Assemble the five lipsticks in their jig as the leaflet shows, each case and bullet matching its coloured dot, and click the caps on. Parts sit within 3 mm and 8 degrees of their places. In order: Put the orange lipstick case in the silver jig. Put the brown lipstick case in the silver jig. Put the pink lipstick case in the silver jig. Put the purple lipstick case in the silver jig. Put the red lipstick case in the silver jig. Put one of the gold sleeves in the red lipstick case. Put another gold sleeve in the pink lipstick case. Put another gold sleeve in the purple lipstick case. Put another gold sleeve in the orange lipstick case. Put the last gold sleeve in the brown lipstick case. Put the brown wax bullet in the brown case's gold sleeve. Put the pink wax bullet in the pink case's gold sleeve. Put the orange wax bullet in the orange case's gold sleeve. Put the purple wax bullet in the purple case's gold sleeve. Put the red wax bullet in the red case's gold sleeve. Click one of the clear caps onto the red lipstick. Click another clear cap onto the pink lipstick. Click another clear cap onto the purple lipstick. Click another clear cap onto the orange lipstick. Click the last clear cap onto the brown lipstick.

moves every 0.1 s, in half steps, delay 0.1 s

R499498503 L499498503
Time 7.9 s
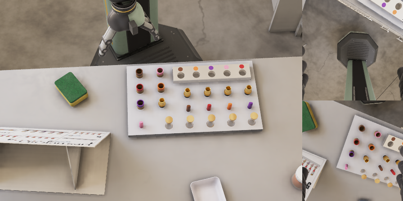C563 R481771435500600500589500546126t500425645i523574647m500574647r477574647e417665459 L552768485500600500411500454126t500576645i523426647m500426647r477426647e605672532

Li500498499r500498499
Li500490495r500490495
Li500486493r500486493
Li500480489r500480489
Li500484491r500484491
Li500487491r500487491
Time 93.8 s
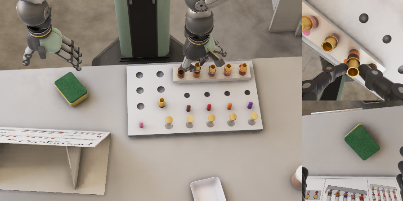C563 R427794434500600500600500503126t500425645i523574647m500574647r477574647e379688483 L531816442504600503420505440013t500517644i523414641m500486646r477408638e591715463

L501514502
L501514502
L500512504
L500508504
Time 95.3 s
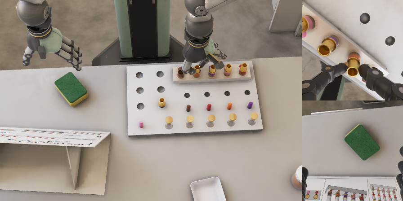C563 R427794434500600500600500502126t500425645i523574647m500574647r477574647e379688483 L531819442504600503420505440016t500518645i523414641m500484646r477408638e591716463

L493458500500504500500t500506500i500495496m500494500r500497497e491468508
L485454491500504500500i500488492m500494500r500494496e476452508
L474456478500506500500i500486491r500495496e465454501
L463472464500508500500i500489492e455474486
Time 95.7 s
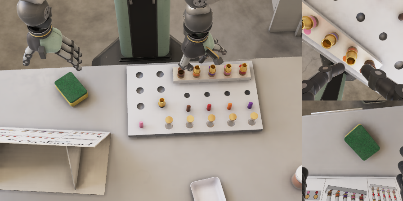C563 R427794434500600500600500503126t500425645i523574647m500574647r477574647e379688483 L529810440504600502419505442026t500523645i523408637m500479646r477407637e587708464

L451492453500508500500i500493495m500499500r500496497
L442512445500510500500m500499500r500496497
L438526442500512500500r500496497
L442534449500510500500i500496497r500496496
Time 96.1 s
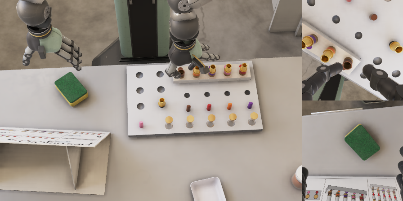C563 R427794434500600500600500503126t500425645i523574647m500574647r477574647e379688483 L517810430505600503415505448028t500524645i523400632m500478647r477403635e573709457

L450536458498508501500r500496496
L458534467498508501500i500498498
L469530473
L480524479498502501500
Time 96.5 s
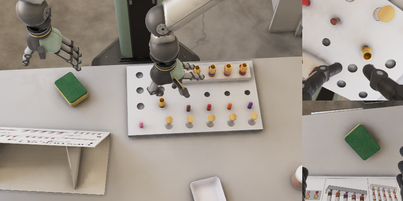C563 R426794434500600500600500503126t500425645i523574647m500574647r477574647e379688483 L506817421505600503412506453029t500524645i523398629m500478647r477403634e561714451

L489516490498502501500
L496508498
hold
Lr500496496
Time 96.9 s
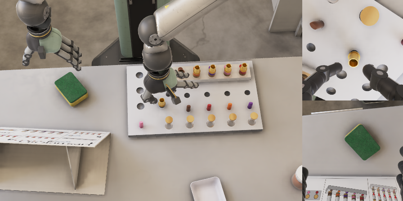C563 R426794434500600500600500503126t500425645i523574647m500574647r477574647e379688483 L504821418505600502411505454029t500524645i523397629m500478647r477403634e558716450

hold
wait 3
L504498502
hold
hold
